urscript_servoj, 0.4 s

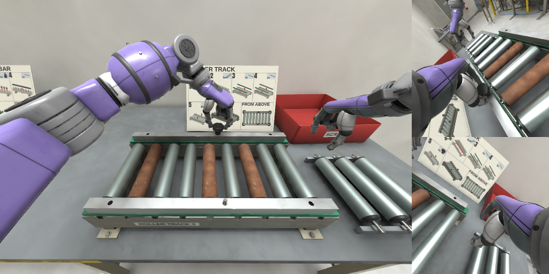R joints 133 81 -84 120 -104 73 -140, 500 -325 964, 0 0 -100, 100 1 0, 35, tips 15 12 124, 14 81 125, 6 44 74, -10 40 66. L joints 122 15 -72 63 110 -82 -52, 575 -41 953, 1 -1 -100, 19 98 -1, 21, tips 15 -22 124, 16 -70 126, 7 -45 63, -10 -44 55. Torso joints 312. Base. Head 0 39. Camera 202 0 1204, 78 0 -63, 0 -100 0
servoj([2.3185, 1.4150, -1.4592, 2.0860, -1.8231, 1.2815, -2.4477]) # right
rq_move(161) # right
set_thumb([0.015, 0.012, 0.124]) # right
set_index([0.014, 0.081, 0.125]) # right
set_middle([0.006, 0.044, 0.074]) # right
set_ring([-0.010, 0.040, 0.066]) # right
servoj([2.1347, 0.2537, -1.2514, 1.0951, 1.9131, -1.4270, -0.9146]) # left
rq_move(200) # left
set_thumb([0.015, -0.022, 0.124]) # left
set_index([0.016, -0.070, 0.126]) # left
set_middle([0.007, -0.045, 0.063]) # left
set_ring([-0.010, -0.044, 0.055]) # left
set_torso([0.312])
set_base([0.000, 0.000, 0.0000])
set_head([0.0006, 0.6785])

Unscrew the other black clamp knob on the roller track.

servoj([2.3187, 1.4143, -1.4590, 2.0863, -1.8236, 1.2824, -2.4469]) # right
set_index([0.014, 0.082, 0.125]) # right
set_middle([0.006, 0.043, 0.074]) # right
set_ring([-0.010, 0.041, 0.066]) # right
servoj([2.1444, 0.3940, -1.3124, 1.4086, 1.6945, -1.1852, -0.3074]) # left
rq_move(240) # left
set_thumb([0.016, -0.032, 0.122]) # left
set_index([0.017, -0.058, 0.123]) # left
